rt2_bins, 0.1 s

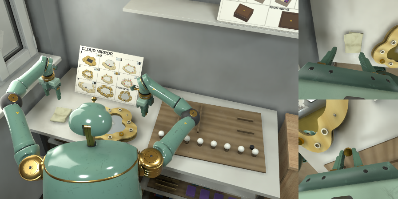R 563 -241 90, -1 0 -100, 87 -49 0, 25. L 674 269 141, 0 0 -100, -46 -89 0, 70. Base. Camera -585 -162 1163, 76 -7 -65, -7 -100 2

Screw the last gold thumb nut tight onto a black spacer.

0 133 141 128 127 128 143 255 128 128 128 128 128 128 93 128 128 128
